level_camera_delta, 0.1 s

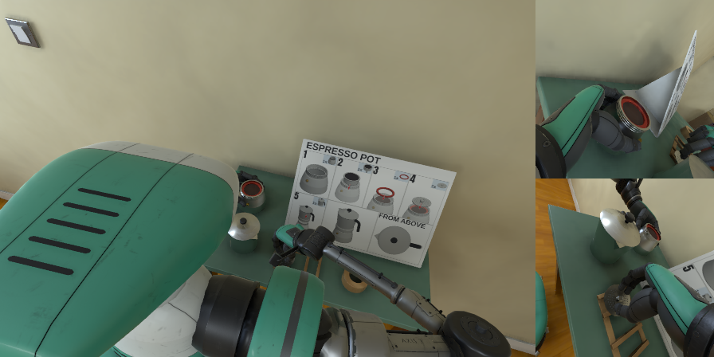R 85 844 483, 1 100 -1, -46 1 89, 24, tips 15 27 125, 24 66 125, 7 66 126, -10 40 66, -22 39 60. L -14 831 691, 77 26 -58, -61 1 -79, 78, tips 15 1 125, 21 -90 126, 4 -95 125, -12 -97 122, -28 -93 108. Base. Camera 876, 3 74 68, 100 -4 0

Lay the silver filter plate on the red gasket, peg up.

R500508500500500500499t500500500i500500500m500500500l500500500 L500500500500500500485t498475500i500510500m500507500r500505501l500500500
